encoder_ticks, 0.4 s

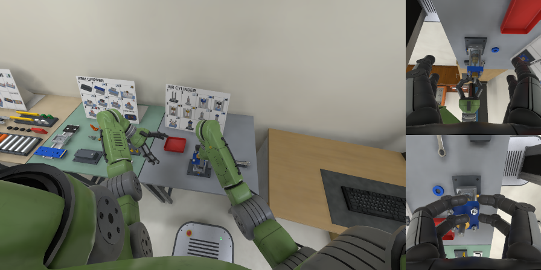R joints -34 -8 56 62 124 143 -23, 436 40 162, 0 0 -100, -100 0 0, 15, tips 18 -16 131, 18 15 130, -18 15 131, -18 -15 130. L joints 34 -11 73 37 142 165 -96, 449 281 201, 0 -65 -76, 100 0 0, 126, tips 18 74 147, 18 -74 147, -18 -74 147, -18 74 147. Torso joints 827. Base. Camera 105 12 844, 58 8 -81, 14 -99 0
1665,1961,2684,2754,3459,3673,1792,15,18,-16,131,18,15,130,-18,15,131,-18,-15,130,2430,1926,2881,2465,3666,3926,950,126,18,74,147,18,-74,147,-18,-74,147,-18,74,147,827,0,0,2048

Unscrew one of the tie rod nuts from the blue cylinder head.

1660,1961,2668,2777,3448,3687,1882,15,18,-16,131,18,16,131,-18,15,130,-18,-15,130,2430,1926,2881,2465,3665,3926,950,126,18,74,147,18,-74,147,-18,-74,147,-18,74,147,827,0,0,2048
